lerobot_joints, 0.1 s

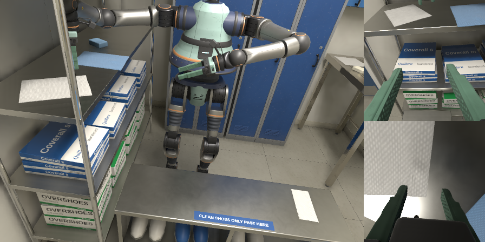R joints 80 64 -53 64 -108 113 -123, 457 -533 1111, 0 -2 -100, -88 -47 1, 50. L joints 93 32 -102 103 -38 18 -56, 443 -95 1121, 8 -93 -37, -100 -9 -1, 64. Torso joints 421. Camera 1379 -43 1541, -82 -2 -58, -10 99 9
{"right_j1.pos": 80.0, "right_j2.pos": 63.9, "right_j3.pos": -53.1, "right_j4.pos": 64.5, "right_j5.pos": -108.0, "right_j6.pos": 112.7, "right_j7.pos": -123.0, "right_grip.pos": 62, "left_j1.pos": 93.4, "left_j2.pos": 32.2, "left_j3.pos": -102.3, "left_j4.pos": 102.5, "left_j5.pos": -37.7, "left_j6.pos": 17.9, "left_j7.pos": -56.3, "left_grip.pos": 80, "t1.pos": 420.7}

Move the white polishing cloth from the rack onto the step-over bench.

{"right_j1.pos": 80.6, "right_j2.pos": 63.3, "right_j3.pos": -53.2, "right_j4.pos": 63.1, "right_j5.pos": -108.3, "right_j6.pos": 112.5, "right_j7.pos": -124.7, "right_grip.pos": 62, "left_j1.pos": 92.2, "left_j2.pos": 31.0, "left_j3.pos": -101.6, "left_j4.pos": 102.0, "left_j5.pos": -37.7, "left_j6.pos": 16.5, "left_j7.pos": -56.6, "left_grip.pos": 80, "t1.pos": 420.7}
